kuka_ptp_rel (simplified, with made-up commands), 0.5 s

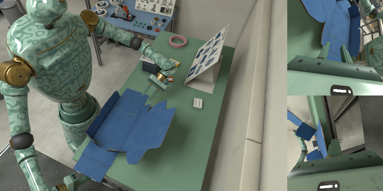R joints 23 33 9 59 128 -107 -167, 492 -367 752, 33 84 -43, 5 -47 -88, 0. L joints 62 32 -51 68 143 -104 -14, 531 132 871, -26 -77 -58, -86 -9 51, 36. Torso joints 276. Base. Camera 859 -461 1726, -32 54 -78, 87 50 -1

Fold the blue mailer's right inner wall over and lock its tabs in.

R: PTP_REL {A1 0.05, A2 0.01, A3 0.00, A4 -0.12, A5 0.03, A6 -0.04, A7 -0.05}
L: PTP_REL {A1 11.63, A2 -16.05, A3 -1.73, A4 -43.45, A5 10.55, A6 -19.54, A7 -5.88}
